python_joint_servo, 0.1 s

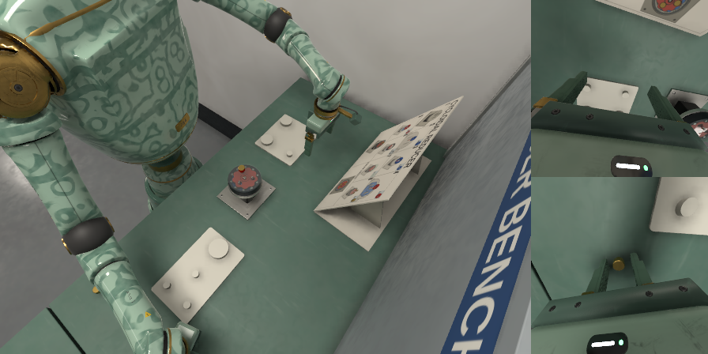R joints 18 20 18 74 155 117 -64, 409 -474 14, 0 0 -100, -5 100 0, 38. L joints 54 29 -61 83 92 -112 -115, 494 186 112, 0 0 -100, -27 -96 0, 108. Torso joints 437. Base. Camera 582 -405 806, -22 49 -84, 91 41 -1
right.servo_j([0.322, 0.351, 0.321, 1.290, 2.697, 2.039, -1.120])
right.gripper.move(0.038)
left.servo_j([0.940, 0.507, -1.071, 1.442, 1.607, -1.949, -2.003])
left.gripper.move(0.108)
torso.move(0.437)
base.move(0.000, 0.000, 0.000)

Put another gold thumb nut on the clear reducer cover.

right.servo_j([0.324, 0.352, 0.320, 1.288, 2.696, 2.041, -1.120])
right.gripper.move(0.009)
